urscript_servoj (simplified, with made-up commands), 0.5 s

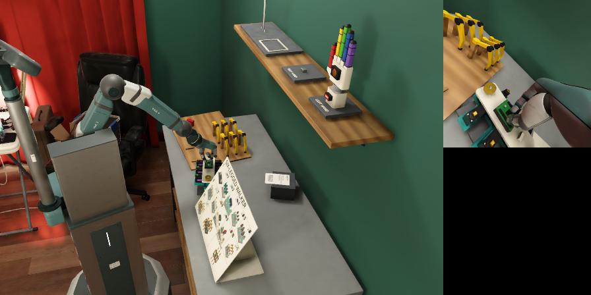R joints 103 25 113 5 0, -53 -542 131, 0 0 -100, -23 -97 0, 1, tips 15 34 125, 16 58 126, 6 43 74. Torso joints 602. Base. Camera -1373 131 1258, 71 -40 -58, -49 -87 0
servoj([1.8035, 0.4306, 1.9763, 0.0923, 0.0037])
rq_move(251)
set_thumb([0.015, 0.034, 0.125])
set_index([0.016, 0.058, 0.126])
set_middle([0.006, 0.043, 0.074])
set_torso([0.602])
set_base([0.000, 0.000, 0.0000])

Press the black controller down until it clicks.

servoj([1.8037, 0.4867, 1.9694, 0.0465, 0.0050])
rq_move(255)
set_thumb([0.015, 0.042, 0.124])
set_index([0.017, 0.051, 0.125])
set_base([0.000, 0.000, 0.0001])
